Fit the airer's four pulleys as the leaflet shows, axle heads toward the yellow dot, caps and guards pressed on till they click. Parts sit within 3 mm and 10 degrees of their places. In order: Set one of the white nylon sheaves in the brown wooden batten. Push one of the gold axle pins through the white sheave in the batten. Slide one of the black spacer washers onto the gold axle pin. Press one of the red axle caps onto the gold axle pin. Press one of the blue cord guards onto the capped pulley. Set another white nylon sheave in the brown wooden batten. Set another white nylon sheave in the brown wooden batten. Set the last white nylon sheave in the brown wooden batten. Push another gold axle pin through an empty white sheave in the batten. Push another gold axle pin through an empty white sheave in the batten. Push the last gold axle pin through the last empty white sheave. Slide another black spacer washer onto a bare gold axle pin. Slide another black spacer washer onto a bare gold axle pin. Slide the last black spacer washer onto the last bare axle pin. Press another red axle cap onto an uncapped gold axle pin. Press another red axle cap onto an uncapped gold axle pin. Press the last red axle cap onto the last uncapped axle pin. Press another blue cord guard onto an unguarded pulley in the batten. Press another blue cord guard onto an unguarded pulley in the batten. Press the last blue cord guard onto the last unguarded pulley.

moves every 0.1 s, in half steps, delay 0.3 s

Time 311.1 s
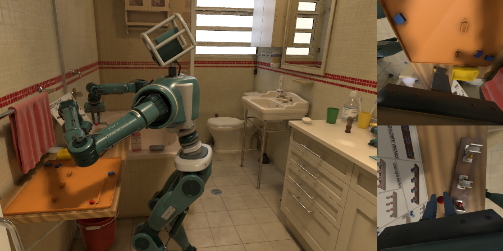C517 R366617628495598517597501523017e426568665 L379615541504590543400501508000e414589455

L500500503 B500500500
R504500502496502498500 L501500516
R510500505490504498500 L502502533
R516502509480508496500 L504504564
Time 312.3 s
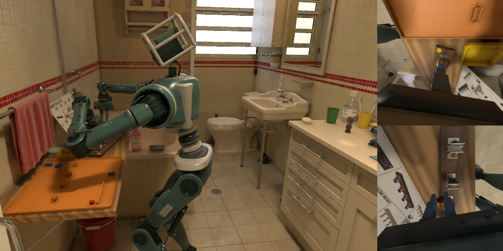C517 R376618635501598482600500506017e440573677 L380618576505590543400501509000e399594482

R530502516467514500500 L504508604
R527510516467514502500 L503504602
R525522515470512503500 L503502602
R515530511480508502500 L503508599
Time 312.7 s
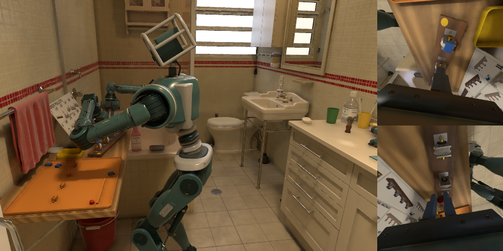C517 R382618639498591459600500495017e452577684 L382619598505590543401501510000e395594503

R507534505492504500500 L505516589
R501522501497502500500 L505526560
L503530527
L498520507
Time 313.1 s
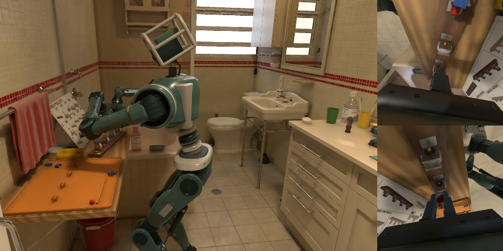C517 R387623642493582443599500488017e462580688 L383621620505590543401501510000e396591524

L499506501
hold
hold
hold
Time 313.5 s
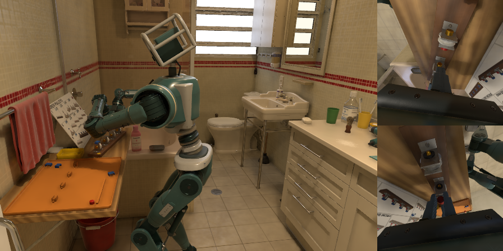C517 R387625642493582443599500487017e463581688 L383625626505590543401501510000e399591531

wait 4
R499510501 L500512503
R500520503 L501524504499502499500
R501532504 L503534506
R503540506501502499500 L501536507
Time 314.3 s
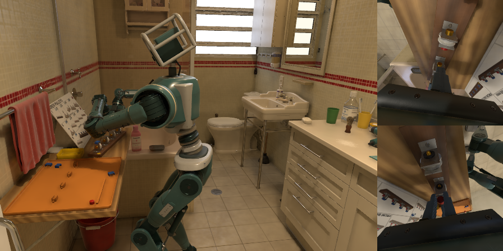C517 R387625642493582443599500487017e463581688 L383625626505590543401500510000e399592531

R503540506 L500536506
R501532504 L498532504
R501524501 L500522506
R501518501 L501510510
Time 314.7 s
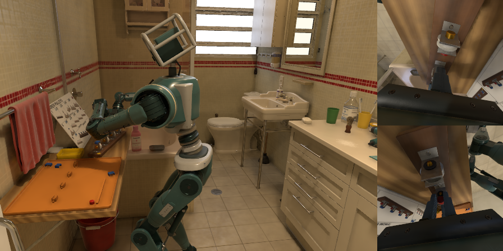C517 R387632643493582443599499487017e463583688 L384632627506590543401501511000e400594532

R501510499
hold
R500500500
hold
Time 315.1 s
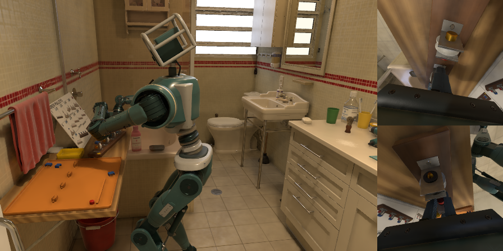C517 R387637643493582443599499487017e463585687 L384636629506590543401501511000e402596534

R500500500
R497500494
R495502488
R495502486
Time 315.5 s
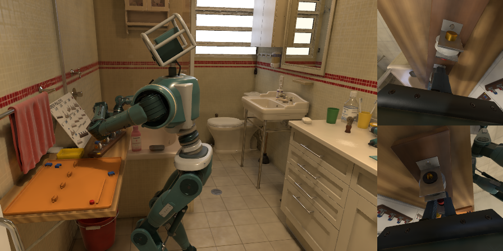C517 R387637643493582444599500487017e463585687 L384636629506590543401501511000e402595534

R496500487
R498500491
R499500496
hold
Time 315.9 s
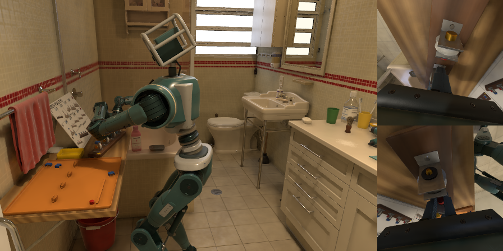C517 R386638641493582444599499487017e462585687 L383636629506590542401501511000e402595534

hold
R498500491 L503500506
R496500487 L504498510
R497502481 L504496513
